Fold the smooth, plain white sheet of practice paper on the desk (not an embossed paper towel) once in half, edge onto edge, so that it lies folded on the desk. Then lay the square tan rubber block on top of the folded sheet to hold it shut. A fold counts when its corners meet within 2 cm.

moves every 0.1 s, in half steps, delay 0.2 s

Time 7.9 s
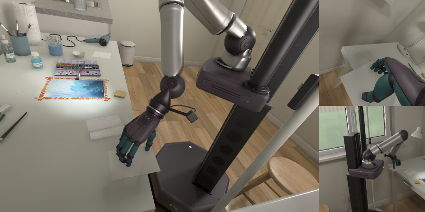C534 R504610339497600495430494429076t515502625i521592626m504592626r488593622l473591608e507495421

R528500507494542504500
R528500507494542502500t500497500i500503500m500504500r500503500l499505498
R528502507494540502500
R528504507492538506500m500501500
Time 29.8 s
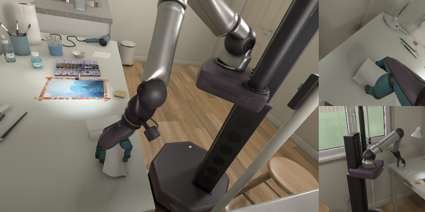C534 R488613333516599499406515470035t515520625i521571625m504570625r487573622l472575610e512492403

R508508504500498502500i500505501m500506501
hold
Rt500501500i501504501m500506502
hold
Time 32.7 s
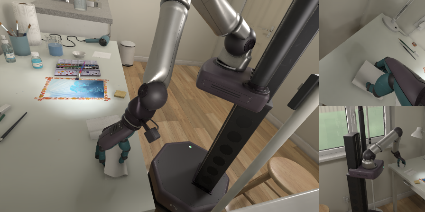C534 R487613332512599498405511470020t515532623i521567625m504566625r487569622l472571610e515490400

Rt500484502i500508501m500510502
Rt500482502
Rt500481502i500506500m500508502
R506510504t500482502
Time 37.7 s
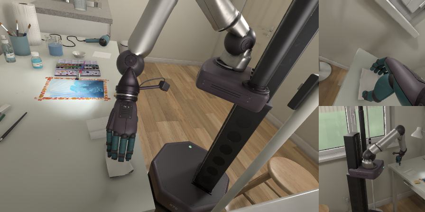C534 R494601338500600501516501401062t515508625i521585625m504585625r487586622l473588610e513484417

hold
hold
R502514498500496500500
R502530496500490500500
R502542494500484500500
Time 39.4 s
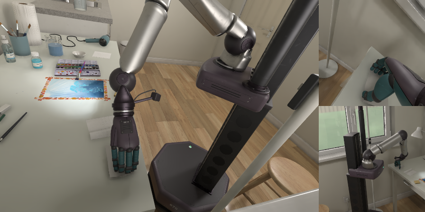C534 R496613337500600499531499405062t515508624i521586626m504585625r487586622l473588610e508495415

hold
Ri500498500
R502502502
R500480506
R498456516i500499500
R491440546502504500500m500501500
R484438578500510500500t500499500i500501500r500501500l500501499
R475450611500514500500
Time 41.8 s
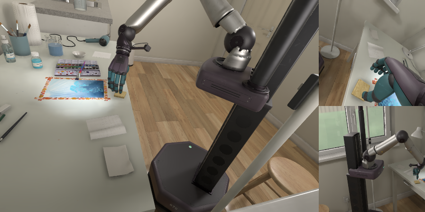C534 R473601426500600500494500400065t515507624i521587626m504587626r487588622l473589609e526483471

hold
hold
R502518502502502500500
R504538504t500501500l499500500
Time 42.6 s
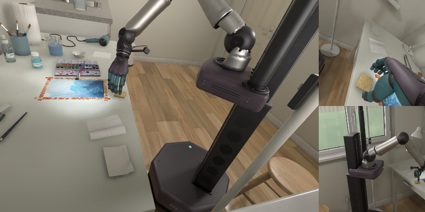C534 R473608428500600500492500400065t515507624i521587626m504587626r487588622l473588609e523488472

R504518500t500506500i500497500m500498500r500499500
R502512500t500502500i500496500m500496500r500496500l500496500
Rt500505500i500498500m500498500r500496500
Rt500499500i500498500m500497500
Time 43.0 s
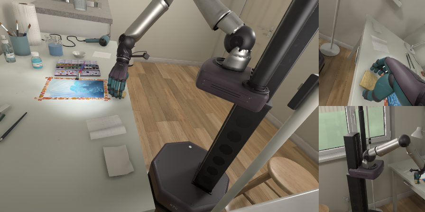C534 R473613429500600500492500400059t515512625i521585626m504586625r487586622l473588609e522491473

Rt500507500i500496500
Rt500502500i500495500m500495500r500495500l500497500
Rt500501500i500499500m500499500
Rt500507499i500496500m500497500r500493500l500494500
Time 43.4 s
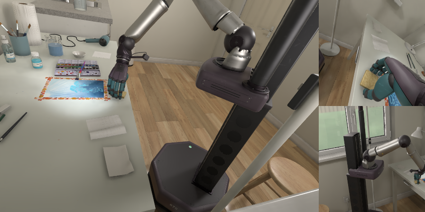C534 R473613429500600500492500400051t515516625i521581626m504582625r487583622l473584609e522491473

Rt501517497i500491499m500495499r500499500l500499500
Rt501522495i500489498m500494498r500497499l500496500
Rt501520496m500495499r501496499
Rt501520496i500487498m500493499l500495500
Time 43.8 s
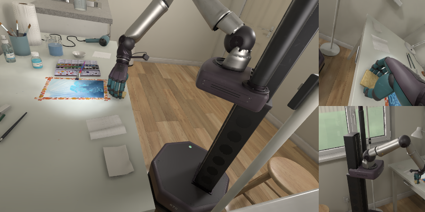C534 R473613428500600500492500400045t516519624i521578626m504579625r487578622l473579609e522491473

hold
Rt500519496
hold
hold
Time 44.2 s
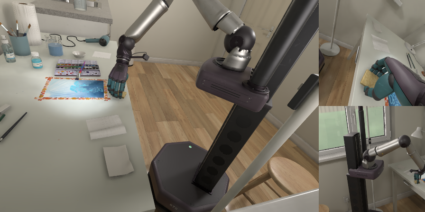C534 R473613428500600500492500400042t516520624i521577625m504577625r488577621l473574609e522491473

R504482498
R504464490
R507444466500498500500
R512440436500494500500
R519448399500486500500
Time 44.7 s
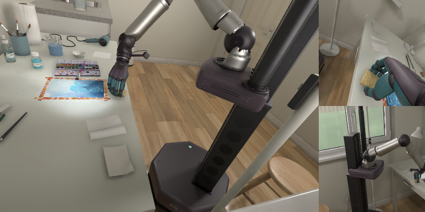C534 R474609427500600500492500400042t516520624i521577625m504577625r488577621l473574609e523487472

R525462373500480500500
R526476357500478500500
R526482351500476500500
R528486349500476500500e468494413
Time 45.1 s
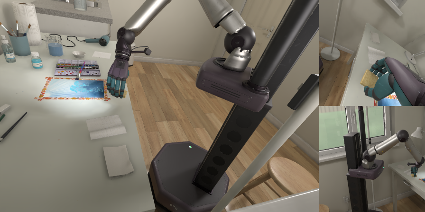C534 R477601407500600500502500400042t516520624i521577625m504577625r488577621l473574609e522482462

R528488349500476500500e468500407
R528494349500476500500e468506403
R528500349498478500500e468516401
R528506349498478500500e469524399
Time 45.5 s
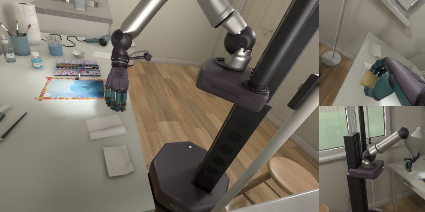C534 R481600381500600501517501401042t516520624i521577625m504577625r488577621l473574609e516481446

R528508349498478502500
R528510349500476502500
R528510353500478500500
R525508373500482500500
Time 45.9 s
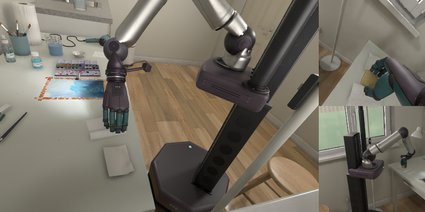C534 R485601355500600501530500405042t516520624i521577625m504577625r488577621l473574609e511486428

R520506403498486500500
R513502444
hold
hold
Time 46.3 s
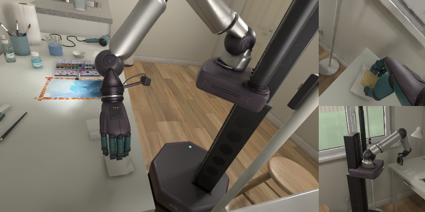C534 R489603336501600501539500408042t516520624i521577625m504577625r488577621l473574609e510491415

hold
R498516498500500502500
R496532498
R496538498
R498530500
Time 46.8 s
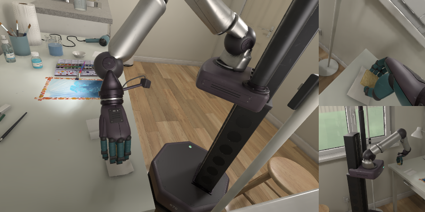C534 R489604335500600500539500408042t516520624i521577625m504577625r488577621l473574609e509493414

R502524500
R502520500
R502518500
R502512500
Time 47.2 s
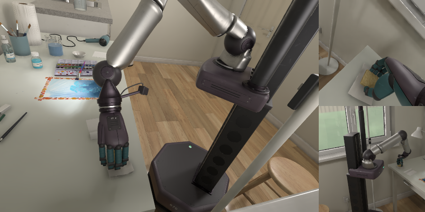C534 R488610335500600500539500408042t516520624i521577625m504577625r488577621l473574609e507497413

R502506500
hold
R502500502
hold
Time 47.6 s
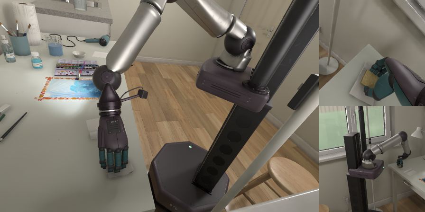C534 R488612335500600500539500408042t516520624i521577625m504577625r488577621l473574609e507499413

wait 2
Rt499515497i500492499m501496499r500498500
Rt500505500i500497500m500498500r500499500
Rt500499500i500501500m500501500r500501500l500501500
Rt500497500i500503500m500503500r500503500l500504500
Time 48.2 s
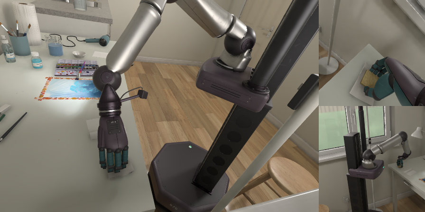C534 R488612335500600500539500408044t516519624i521577625m504577625r488577622l473574609e507499413

Ri500503500m500503500r500503500
hold
Rt500499500i500502500r500501500l500502500
Rt500497500i499500500r500501500l500505500
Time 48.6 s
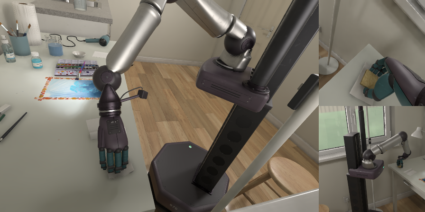C534 R488612335500600500539500408050t515516624i521581625m504580625r488580622l472578609e507499413

R502496500i499500500
R502488500i500499500l500504500
R502478500t500497500i500501500m500502500r500502500l500503500
R504460500
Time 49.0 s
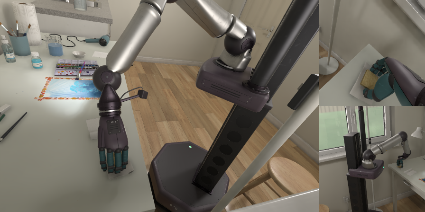C534 R488612335500600500539500408052t515513624i521581625m504581625r488581621l472583609e507498413

R504444502t500496500i500504500m500504500r500504500
R504432512l501501501e522448509
R507426524t500496500i500505500m500504500r500505500l500505500
R511426540
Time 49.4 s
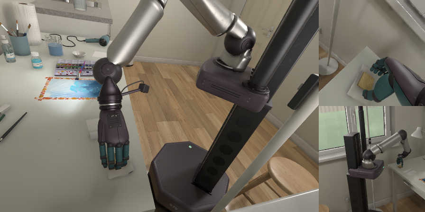C534 R488604335500600500539500408059t515510624i521584625m504584625r488584622l472585609e509492414

R513426550t500495500i500504500m500504500r500504500l500502500
R515428556r500503500l500502500
R515430556t500496500i500503500m500504500r500503500l500503499
R513440548
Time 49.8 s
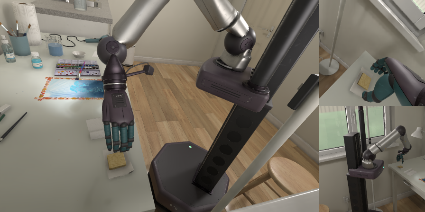C534 R490591343499600500539500408069t515505624i521589625m504588625r488589622l472590609e515481421

R511454538
R509472522
hold
hold
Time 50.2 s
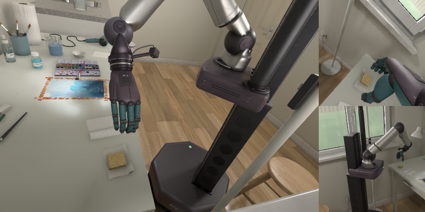C534 R491582350500600500539500408073t515503624i521590625m504591625r488591622l472592608e519474427

hold
hold
hold
hold
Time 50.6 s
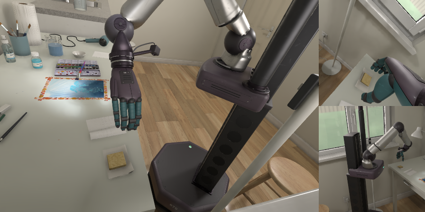C534 R492582350500600500539500408073t515503624i521590625m504591625r488591622l472592608e520474427

hold
hold
hold
hold
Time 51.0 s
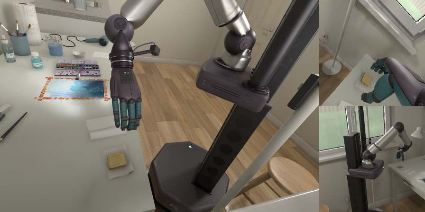C534 R492582350500600500539500408073t515503624i521590625m504591625r488591622l472592608e520474427

done
